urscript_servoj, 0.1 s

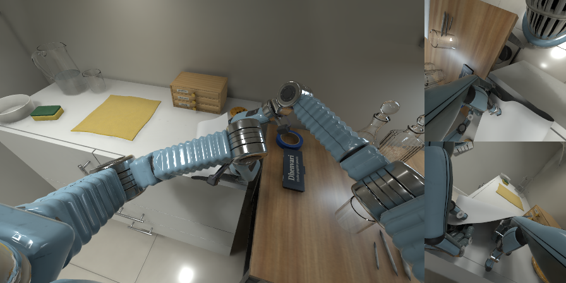R joints 64 22 -41 60 81 -72 -46, 577 55 23, -7 -18 -98, 12 97 -19, 59, tips 16 52 128, 25 126 127, 7 128 127, -11 128 122, -27 130 106. L joints 46 27 -46 117 27 -109 -39, 469 71 29, 45 75 -49, -19 61 77, 0, tips 16 -80 126, 25 -91 128, 6 -93 127, -11 -90 122, -28 -93 107. Torso joints 398. Camera 120 22 497, 67 19 -72, 28 -96 0
servoj([1.1231, 0.3794, -0.7177, 1.0538, 1.4081, -1.2563, -0.8077]) # right
rq_move(116) # right
set_thumb([0.016, 0.052, 0.128]) # right
set_index([0.025, 0.126, 0.127]) # right
set_middle([0.007, 0.128, 0.127]) # right
set_ring([-0.011, 0.128, 0.122]) # right
set_little([-0.027, 0.130, 0.106]) # right
servoj([0.8059, 0.4748, -0.8045, 2.0406, 0.4763, -1.8965, -0.6726]) # left
rq_move(255) # left
set_thumb([0.016, -0.080, 0.126]) # left
set_index([0.025, -0.091, 0.128]) # left
set_middle([0.006, -0.093, 0.127]) # left
set_ring([-0.011, -0.090, 0.122]) # left
set_little([-0.028, -0.093, 0.107]) # left
set_torso([0.398])

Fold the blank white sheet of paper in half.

servoj([1.1469, 0.4359, -0.6894, 1.0468, 1.4413, -1.3241, -0.8347]) # right
rq_move(111) # right
set_thumb([0.016, 0.051, 0.128]) # right
set_index([0.025, 0.126, 0.128]) # right
set_middle([0.007, 0.132, 0.129]) # right
set_little([-0.027, 0.129, 0.107]) # right
servoj([0.8022, 0.4774, -0.8036, 2.0426, 0.4784, -1.8931, -0.6737]) # left
set_thumb([0.017, -0.087, 0.123]) # left
set_index([0.024, -0.087, 0.126]) # left
set_middle([0.006, -0.092, 0.127]) # left
set_little([-0.027, -0.094, 0.106]) # left
